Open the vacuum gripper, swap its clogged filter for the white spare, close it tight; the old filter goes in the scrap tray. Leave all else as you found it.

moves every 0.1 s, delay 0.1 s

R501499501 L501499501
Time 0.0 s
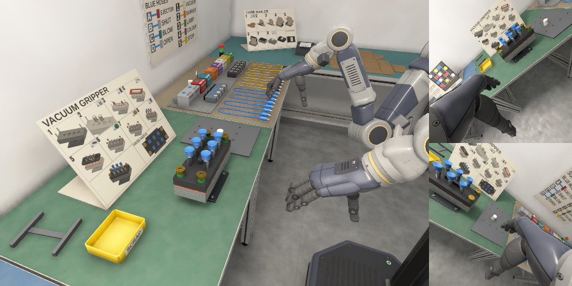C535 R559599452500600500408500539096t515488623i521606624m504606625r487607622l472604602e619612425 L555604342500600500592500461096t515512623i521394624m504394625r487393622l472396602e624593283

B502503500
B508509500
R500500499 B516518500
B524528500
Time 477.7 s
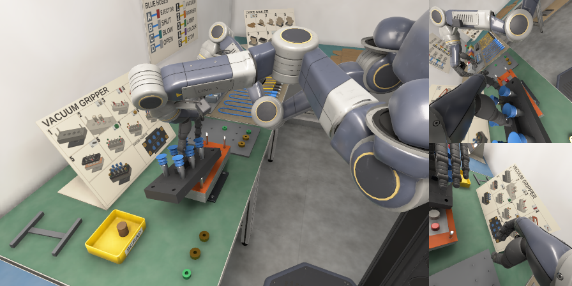C535 R481606462500600500407500462035t515522625i524572625m506572625r490540566l478539560e541596424 L485603396502600501463502407096t512495627i519417626m505347602r482355597l462377585e541543390

L510505516t508497501e508508504
L509504515t508496501
L508504516501501500500t511494501
L506502514500501500500
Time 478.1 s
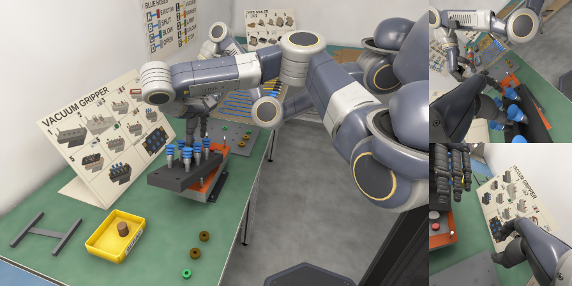C535 R481606461500600500407500462035t515522625i524572625m506572625r490540566l478539560e541596424 L488605403502600502462503407096t519494627i519419626m505347602r482355597l462377585e546545392

L506501512t505498500
L505501509t499499500
R501499498 L504501508t494497500
L504500509501501500500t490494501
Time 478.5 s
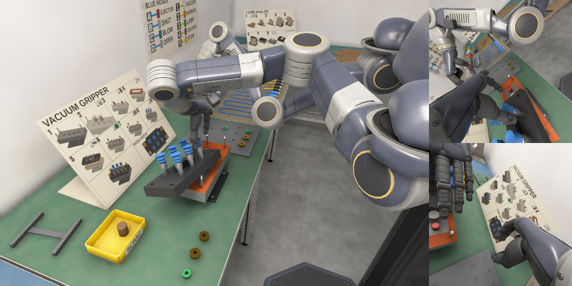C535 R481606461500600500407500462035t515522625i524572625m506572625r490540566l478539560e541596424 L490606408502600501462502408096t523497626i519419626m505347602r482355597l462377585e548546393

L504500509t490491501
L504501508t491490501
Lt494489501
Lt494488501
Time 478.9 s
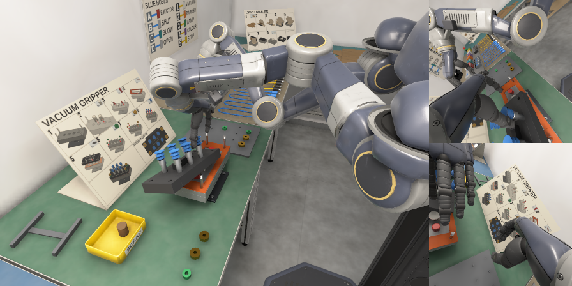C535 R481605461500600500407500462035t515522625i524572625m506572625r490540566l478539560e541596424 L491605410502600501461502408096t516502625i519419626m505347602r482355597l462377585e550546393

Lt497488502
Lt501488502
Lt506488503
L502502504t507488503
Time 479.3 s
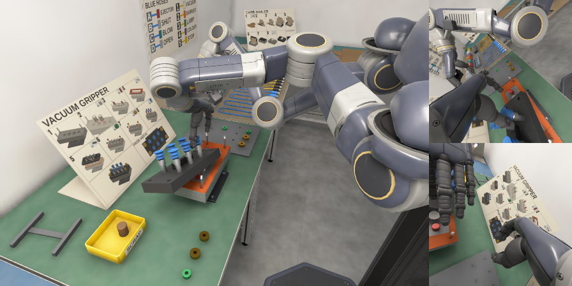C535 R481606461500600500407500462035t515522625i524572625m506572625r490540566l478539560e541596424 L491605410502600501461502408096t517503625i519419626m505347602r482355597l462377585e550546393

Lt507488502
Lt502488502
Lt493488502
Lt490487502
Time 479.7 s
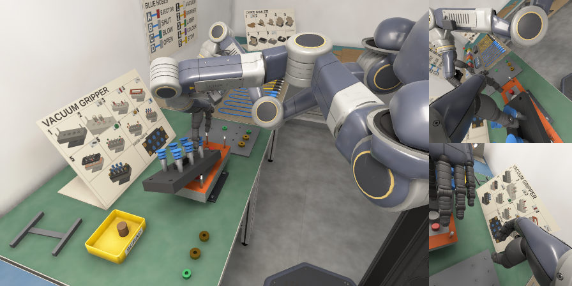C535 R481606461500600500407500462035t515522625i524572625m506572625r490540566l478539560e541596424 L491605411502600501461502408096t525503625i519419626m505347602r482355597l462377585e550546393

Lt492509498
Lt497507499
Lt503505499
Lt506500500
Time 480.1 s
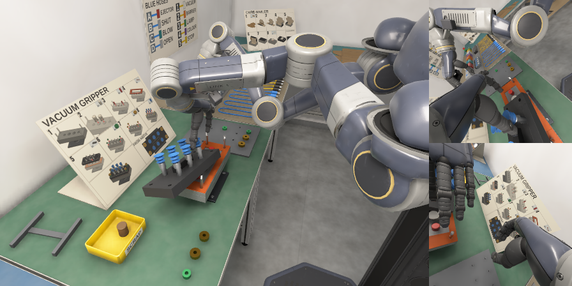C535 R481606461500600500407500462035t515522625i524572625m506572625r490540566l478539560e541596424 L491606411503600502461502408096t519514623i519419626m505347602r482355597l462377585e550547393

Lt500501500
Lt496501499
Lt496502499
Lt497502499
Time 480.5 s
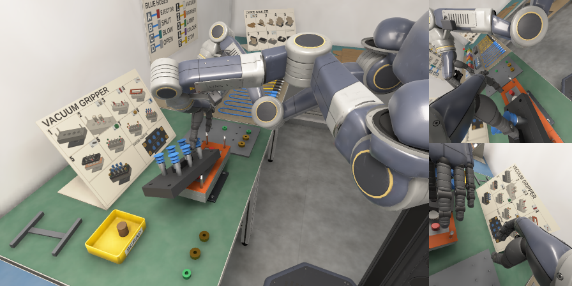C535 R481606461500600500407500462035t515522625i524572625m506572625r490540566l478539560e541596424 L491606412503600502461503408096t519517621i519419626m505347602r482355597l462377585e550546393

Lt497502499
Lt497502499
Lt497501500
hold
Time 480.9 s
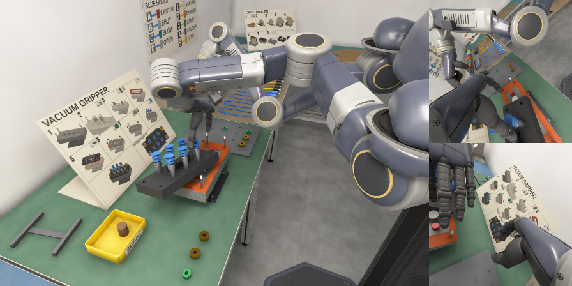C535 R481606462500600500407500462035t515522625i524572625m506572625r490540566l478539560e541596424 L491606412503600502461503408096t515520620i519419626m505347602r482355597l462377585e550546393

hold
hold
hold
L500500497
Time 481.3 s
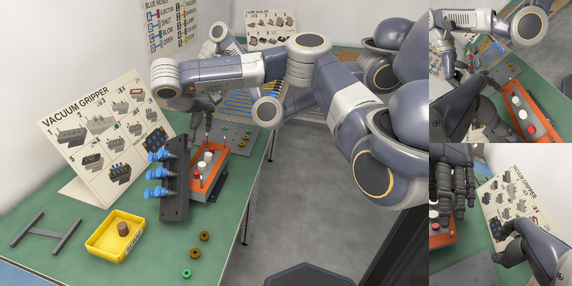C535 R481606461500600500407500462035t515522625i524572625m506572625r490540566l478539560e541596424 L491606412503600502461503408096t514520620i519419626m505347602r482355597l462377585e550546393

hold
L500500498
hold
hold
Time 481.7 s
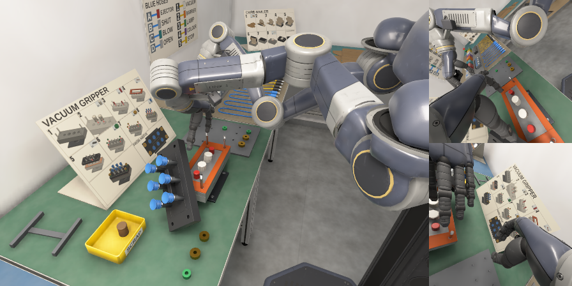C535 R481606461500600500407500462035t515522625i524572625m506572625r490540566l478539560e541596424 L491606411503600502461503408096t514520620i519419626m505347602r482355597l462377585e550547393

hold
Le499505501
Le500513502
L501499499e500515502
L504490499
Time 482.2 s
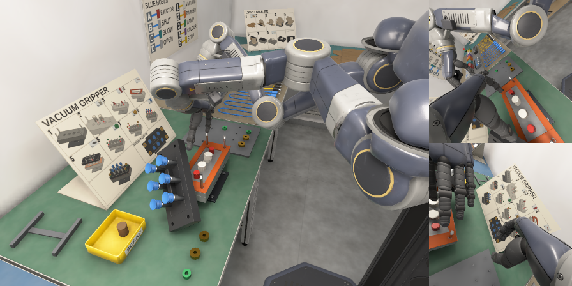C535 R481606461500600500407500462035t515522625i524572625m506572625r490540566l478539560e542596424 L491606411502600502461503408096t514520620i519419626m505347602r482355597l462377585e550549393

L507480498e505489500
L508476498e506490500
L508476497500499500500e505498500
L503484490499494500500
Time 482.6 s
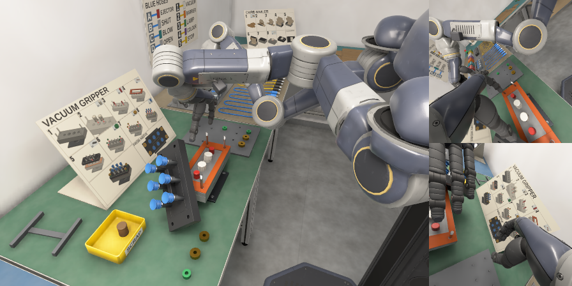C535 R481606461500600500407500462035t515522625i524572625m506572625r490540566l478539560e542596424 L493598411502600502461503408096t514520620i519419626m505347602r482355597l462377585e552547394

L497492481499488501500e502505501
L495496477500485501500
L495498476500484500500
L495498476499484500500
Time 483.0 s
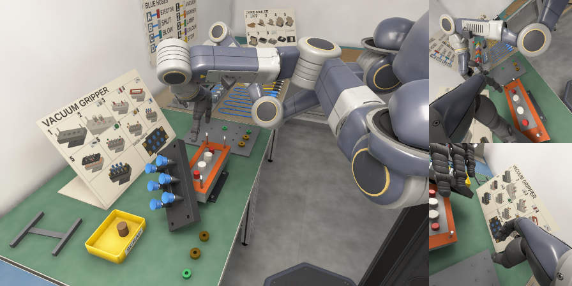C535 R481606462500600500407500462035t515522625i524572625m506572625r490540566l478539560e541596424 L492594403501600502479502402096t514520620i519419626m505347602r482355597l462377585e555549394

L495497476499484500500
L494497476499485501500
L494498477499485501500
L495498476499484500500
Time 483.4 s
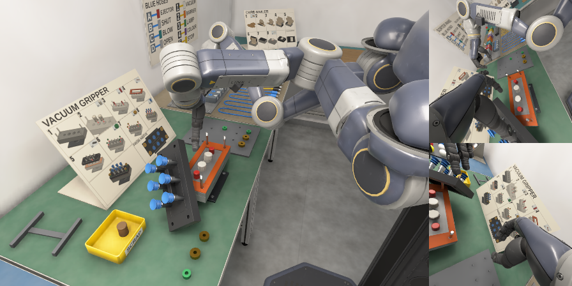C535 R481606461500600500407500462035t515522625i524572625m506572625r490540566l478539560e541596424 L489593393500600501503501400096t514520620i519419626m505347602r482355597l462377585e555549394

L495498476499484500500e497498499
L492501473499484500500
L489505470500483500500
L487507468500482501500e486503498
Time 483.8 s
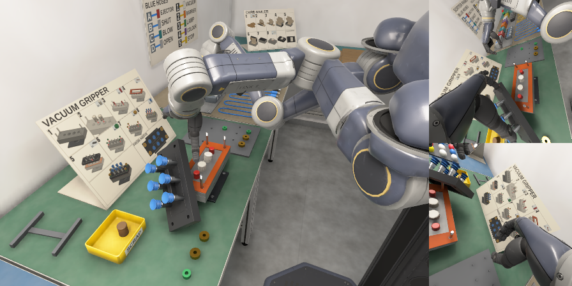C535 R481606461500600500407500462035t515522625i524572625m506572625r490540566l478539560e541596424 L486593382500600500528500404096t514520620i519419626m505347602r482355597l462377585e553549394

L487507467499483500500
L488507468500483500500
L488507469500483500500e484504496
L488506469500483500500
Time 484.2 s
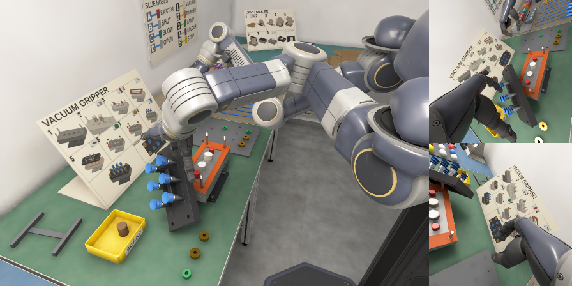C535 R481606461500600500407500462035t515522625i524572625m506572625r490540566l478539560e542596424 L480597368500600500553500415096t514520620i519419626m505347602r482355597l462377585e547551393

L488506469499482501500
L488507469499482500500e485504495
L488507469500483500500
L487507468500483501500
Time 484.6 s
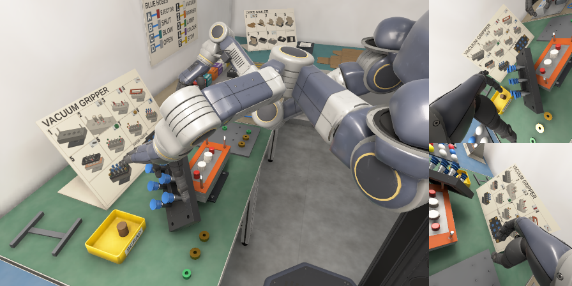C535 R481606461500600500407500462035t515522625i524572625m506572625r490540566l478539560e542596424 L474600354500600500574500432096t514520620i519419626m505347602r482355597l462377585e540552391

L488507470500483501500e484505493
L493505481500489500500
hold
hold
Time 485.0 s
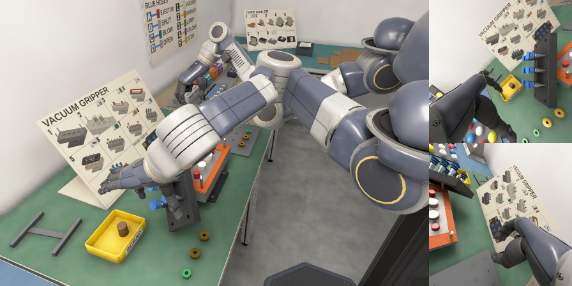C535 R481606461500600500407500462035t515522625i524572625m506572625r490540566l478539560e541596424 L469603344500600500586500448096t514520620i519419626m505347602r482355597l462377585e533554388

L501499500
hold
Lt500502499i500493499m500501501
Lt501507496i501477495m499505504r501501501
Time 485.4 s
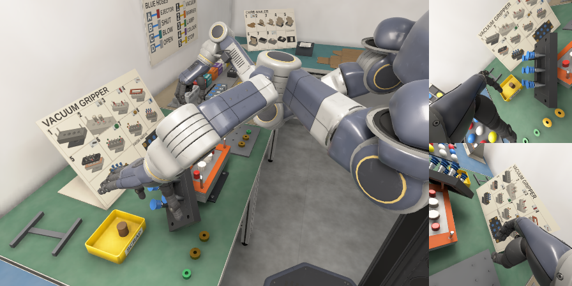C535 R481606461500600500407500462035t515522625i524572625m506572625r490540566l478539560e541596424 L469603344500600500586500448096t514520620i519419626m505347602r482355597l462377585e533554388

Lt501512492i501462488m499513507r503506504l502499499
Lt499513489i501465485m499519505r504508505l505499499
Lt500509491i501475486m500516502r504511505l507499499
Lt501505494m500508499l505499499
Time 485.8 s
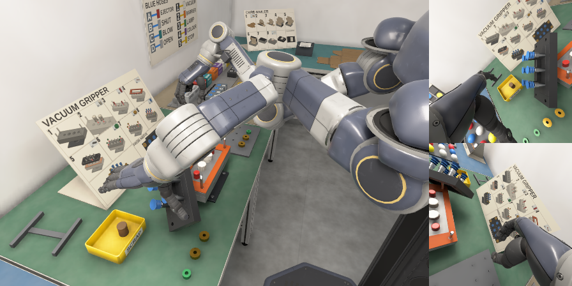C535 R481606461500600500407500462035t515522625i524572625m506572625r490540566l478539560e541596424 L469603344500600500585500448096t514534610i521379613m504365609r486363603l465376584e533554388

hold
Li500498499
hold
Le499518501
Le496539499
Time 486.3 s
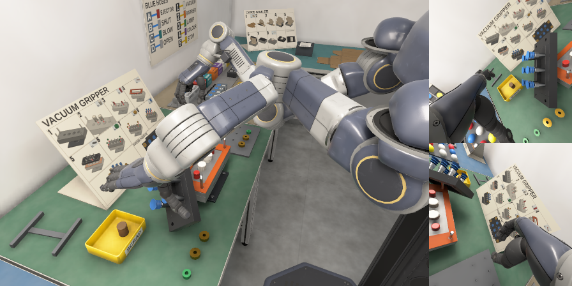C535 R481606461500600500407500462035t515522625i524572625m506572625r490540566l478539560e541596424 L469603344500600500585500448096t515537606i521370607m504369608r487369605l469375583e533554388

Le493552495
Le493548491
Le494544488
Le494542485
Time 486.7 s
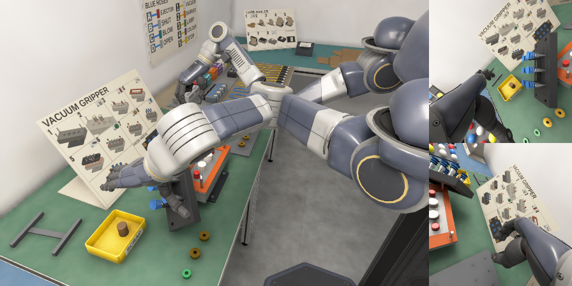C535 R481606461500600500407500462035t515522625i524572625m506572625r490540566l478539560e542596424 L469602344500600500585500448096t515537606i521370607m504369608r487369605l469375583e531572386

Le493540482
Le493538480
Le494534478
Le495531476
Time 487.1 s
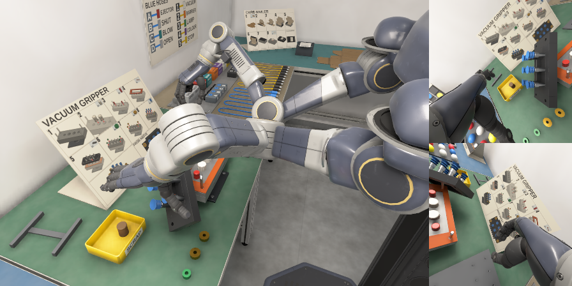C535 R481606461500600500407500462035t515522625i524572625m506572625r490540566l478539560e542596424 L469603344500600500585500448096t515537606i521370607m504369608r487369605l469375583e528590379

Le495527477
hold
Le499505495
hold
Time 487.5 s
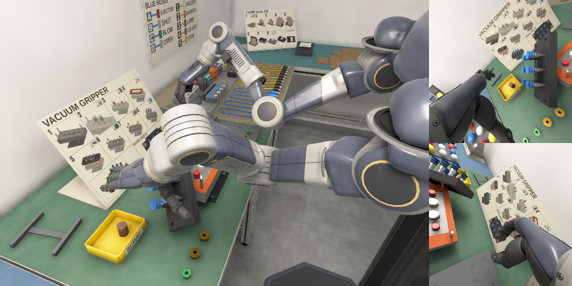C535 R481606461500600500407500462035t515522625i524572625m506572625r490540566l478539560e542596424 L469603344500600500585500448096t515537606i521370607m504369608r487369605l469375583e527601370

hold
hold
R501498499
R501493499e498493499 L501494500e500495501
R501485500e499485499 L501485500e500486501
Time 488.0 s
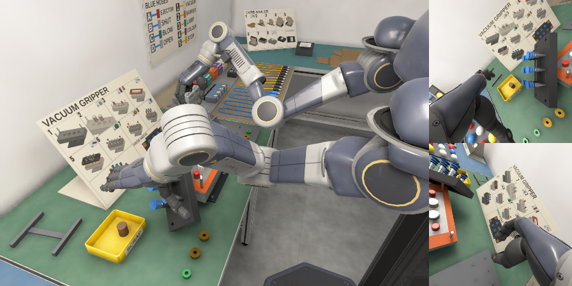C535 R481605461500600500407500462035t515522625i524572625m506572625r490540566l478539560e542596424 L469603344500600500585500448096t515537606i521370607m504369608r487369605l469375583e527601370

R501478500e499479500 L501478499e499479500
R502475500e499477501 L502475499e498477500
R502476499e499478501 L502475500e498478500
R501479500e500479501 L501479500e500480500
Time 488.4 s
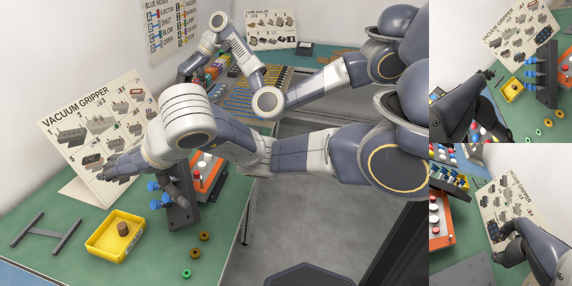C535 R481597461500600500407500462035t515522625i524572625m506572625r490540566l478539560e541587424 L469594344500600500585500448096t515537606i521370607m504369608r487369605l469375583e526593370

R501486500e502482500 L500486499e504484500
R501494500
hold
hold
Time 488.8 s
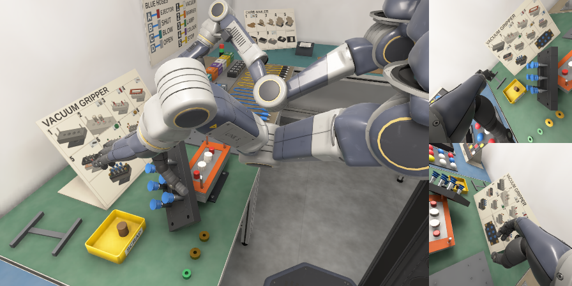C535 R481590461500600500407500462035t515522625i524572625m506572625r490540566l478539560e541580424 L469588344500600500585500448096t515537606i521370607m504369608r487369605l469375583e527586370

L501498500
hold
B500501500
B501509500
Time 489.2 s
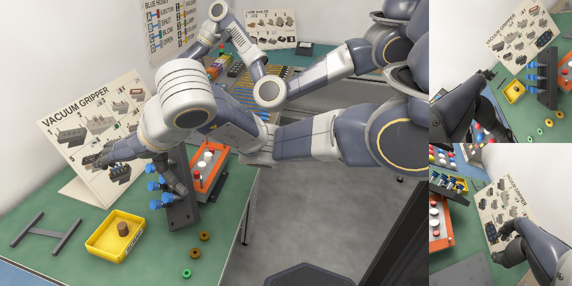C535 R481591461500600500407500462035t515522625i524572625m506572625r490540566l478539560e541581424 L469588344500600500585500448096t515537606i521370607m504369608r487369605l469375583e527586370

B502522500
B503536500
B504547500
B505554500
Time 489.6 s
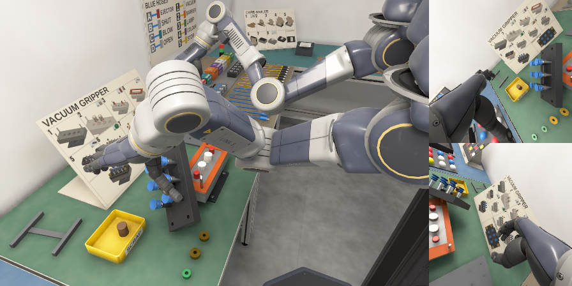C535 R477591455500600500407499463035t515522625i524572625m506572625r490540566l478539560e537581416 L466587338499600499585500448096t515537606i521370607m504369608r487369605l469375583e522586362

B505555500
B504552500
B504544500
B503534499
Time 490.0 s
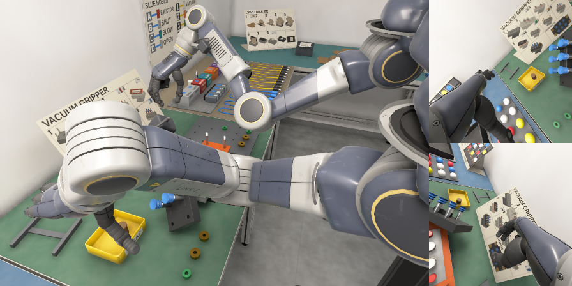C535 R465590431500600501407500462035t515522625i524572625m506572625r490540566l478539560e526581395 L453588314500600500586500448096t515537606i521370607m504369608r487369605l469375583e511586341

B502521500
hold
hold
R503500503
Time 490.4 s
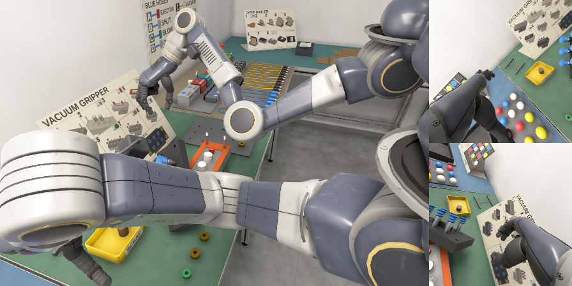C535 R460590422500600501407500462035t515522625i524572625m506572625r490540566l478539560e521581386 L448588305500600500585500448096t515537606i521370607m504369608r487369605l469375583e506586332

hold
hold
hold
hold
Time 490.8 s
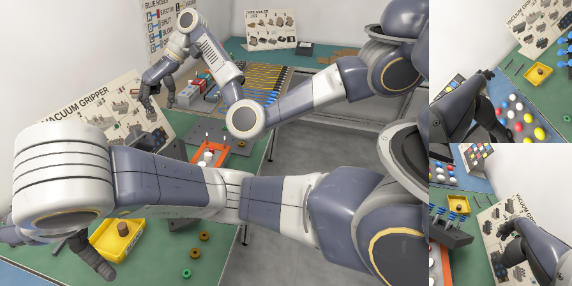C535 R461591424500600500407500462035t515522625i524572625m506572625r490540566l478539560e521581386 L449588307500600500585500448096t515537606i521370607m504369608r487369605l469375583e506586332

hold
hold
R516502500500508500500t500499500i500501500m500501500
R530505500500515500500
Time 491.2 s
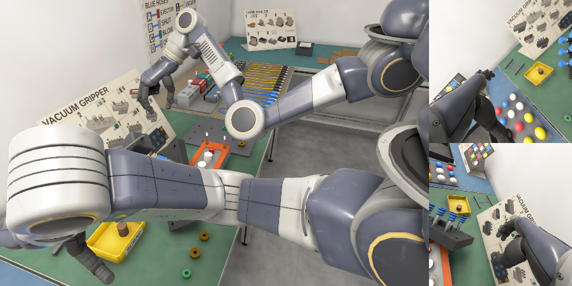C535 R461591424500600500407500462035t515522625i524572625m506572625r490540566l478539560e521581386 L449588307500600500585500448096t515537606i521370607m504369608r487369605l469375583e506586332

R534507500500517500500
R534507500500517500500
R534507500500518500500
R534507501500518499500
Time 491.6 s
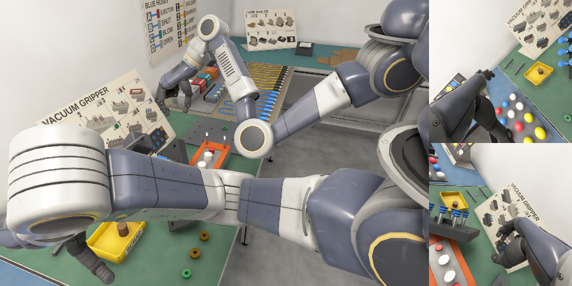C535 R474593424499600501401499486036t515521625i524573625m506573626r490540566l478539560e527591380 L449588306500600500585500448096t515537606i521370607m504369608r487369605l469375583e506586332

R534507500500517499500e514515487
R531507499500516500500
R522512495500512500500
R512517492500508499500
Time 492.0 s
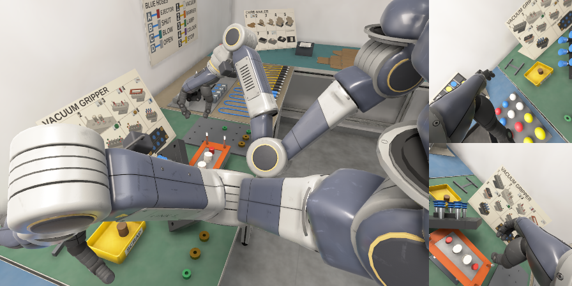C535 R488597424499600501401499513037t515521625i524573625m506573626r490540566l478539560e535599374 L449588307500600500585500448096t515537606i521370607m504369608r487369605l469375583e506586332

R507520491500506499500
R506521491500506500500
R507521491500506500500
R508520491500506500500
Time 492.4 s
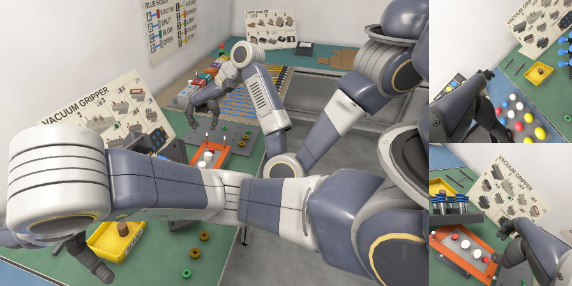C535 R492605420500600501403500524037t515521625i524573625m506573626r490540566l478539560e545606369 L449588306500600500585500448096t515537606i521370607m504369608r487369605l469375583e506586332

R507520491500505500500
R506520492500505500500
R504518495
R502515498500501500500
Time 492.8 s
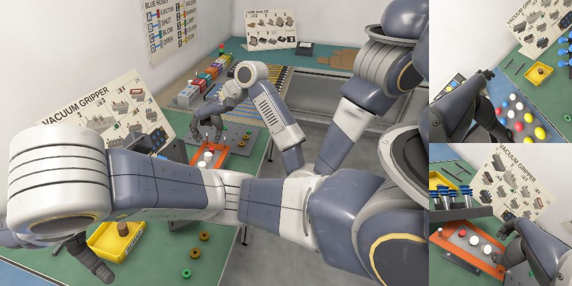C535 R495615417500600501405500533037t515521625i524573625m506573626r490540566l478539560e558613366 L449588306500600500585500448096t515537606i521370607m504369608r487369605l469375583e506586332

R501515500
R501514500
R501508499
hold
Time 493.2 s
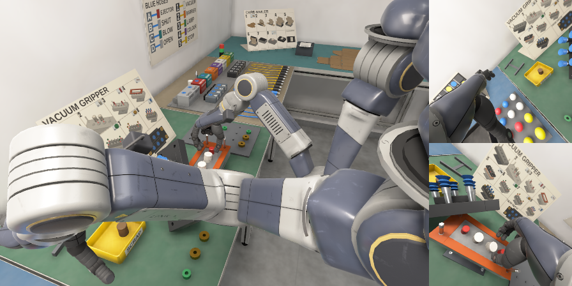C535 R495622416500600501406500534037t515521625i524573625m506573626r490540566l478539560e565615367 L449588307500600500585500448096t515537606i521370607m504369608r487369605l469375583e506586332

hold
hold
R501503499e500499497
R501506499
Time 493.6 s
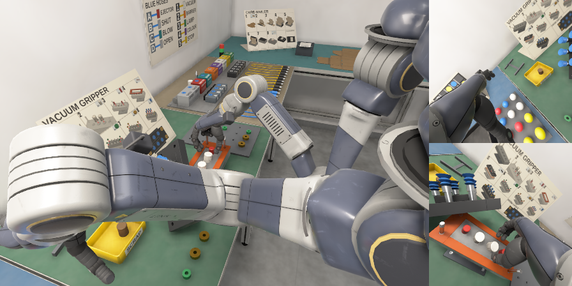C535 R495622416500600501406500533037t515521625i524573625m506573626r490540566l478539560e565616367 L449588306500600500585500448096t515537606i521370607m504369608r487369605l469375583e506586332

R500507498
R500507498
R501506499
R501506500
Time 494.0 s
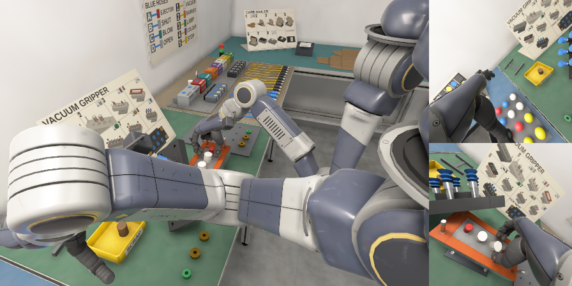C535 R495626416500600501406500533037t515521625i524573625m506573626r490540566l478539560e568616366 L449588306500600500585500448096t515537606i521370607m504369608r487369605l469375583e506586332

R501506499
R501506499
R501504500
hold
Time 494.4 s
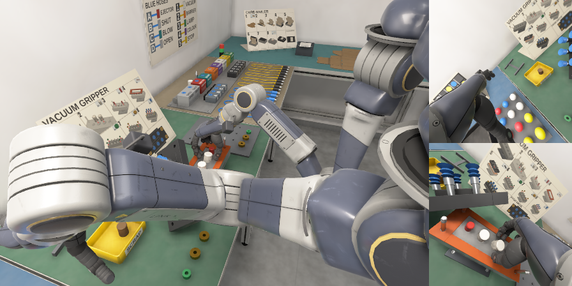C535 R495629416500600501406500533037t515521625i524573625m506573626r490540566l478539560e571617367 L449588306500600500585500448096t515537606i521370607m504369608r487369605l469375583e506586332

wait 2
Rt500506500i500495500m500495500
hold
Rt500506500i500495500m500494500
Rt500505500i500495500m500494500
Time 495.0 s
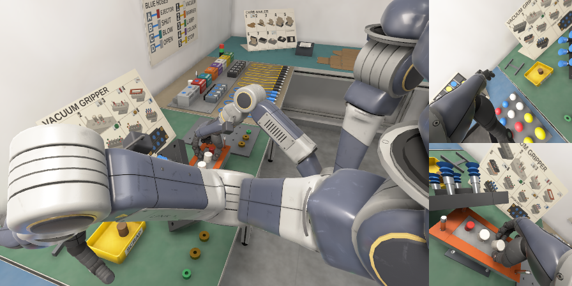C535 R495629416500600501406500533029t515526625i524569625m506569626r490540566l478539560e571617367 L449588306500600500585500448096t515537606i521370607m504369608r487369605l469375583e506586332

Rt500505500i500495500m500494500
Rt500505500i500495500m500494500
Rt500505498i499498499m500498498r500500499
Rt501511496i499496498m500496497r500500497l501500498
